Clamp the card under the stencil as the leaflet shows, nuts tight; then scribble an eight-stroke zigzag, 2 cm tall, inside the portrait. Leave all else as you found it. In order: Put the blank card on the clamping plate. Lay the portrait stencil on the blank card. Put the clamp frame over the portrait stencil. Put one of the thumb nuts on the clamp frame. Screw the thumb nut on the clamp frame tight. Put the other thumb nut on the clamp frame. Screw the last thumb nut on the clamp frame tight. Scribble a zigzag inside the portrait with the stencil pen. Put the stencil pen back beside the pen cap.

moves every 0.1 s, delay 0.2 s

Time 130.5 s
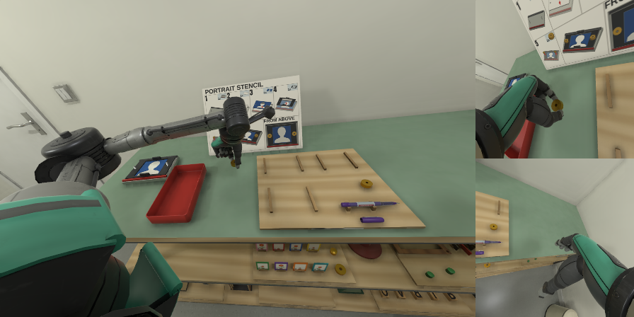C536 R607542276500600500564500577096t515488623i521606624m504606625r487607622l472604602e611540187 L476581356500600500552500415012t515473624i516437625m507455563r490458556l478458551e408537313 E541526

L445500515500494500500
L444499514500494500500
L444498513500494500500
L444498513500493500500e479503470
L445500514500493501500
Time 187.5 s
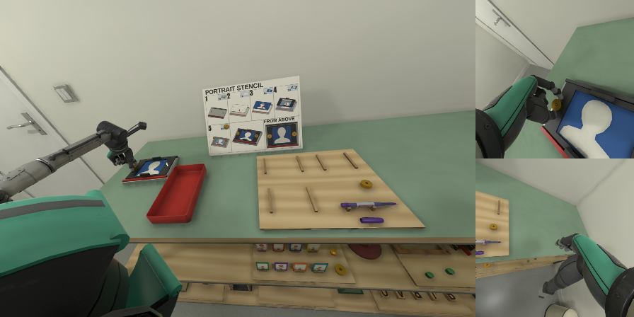C536 R607543276500600500564500577096t515488623i521606624m504606625r487607622l472604602e611540187 L369593384500600500582500442012t503472624i527435626m507455569r490458562l479460556e385539283 E541526

Lt509499499i491501499
Lt505491498i497509498
Lt503485497i501515497
Lt499486497i502515497
hold
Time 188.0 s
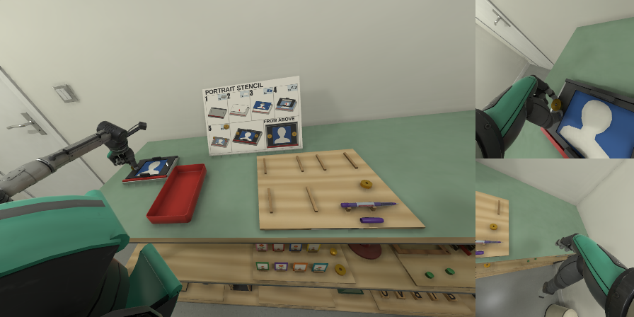C536 R607543276500600500564500577096t515488623i521606624m504606625r487607622l472604602e611540187 L369594384500600500581500442012t514472623i516435625m507455569r490458562l479460556e385539283 E541526

Lt498486497i503515496
Lt498486497i504515496
Lt497485497i504515496
Lt498484497i504516496
Lt498483497i503516495
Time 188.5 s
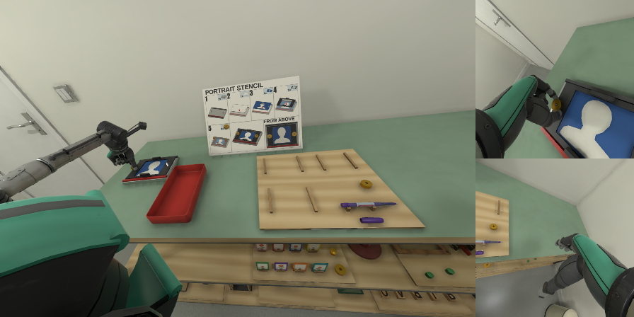C536 R607543276500600500564500577096t515488623i521606624m504606625r487607622l472604602e611540187 L369593384500600500582500442010t509471624i520436626m507455569r490458562l479460556e385539283 E541526

Lt500483497i502517495
Lt502483497
Lt497497500i503504500
Lt496500500i503501500
Lt495502500i504499500
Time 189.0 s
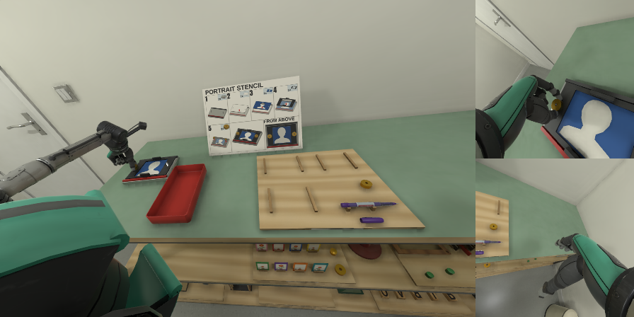C536 R607543276500600500564500577096t515488623i521606624m504606625r487607622l472604602e611540187 L369593384500600500582500442004t501466624i529440626m507455569r490458562l479460556e385539283 E541526

Lt498503500i501497499
Lt505506500i496494500
Lt512508500i489492500
Lt515507500i486493500
Lt512503500i489498500
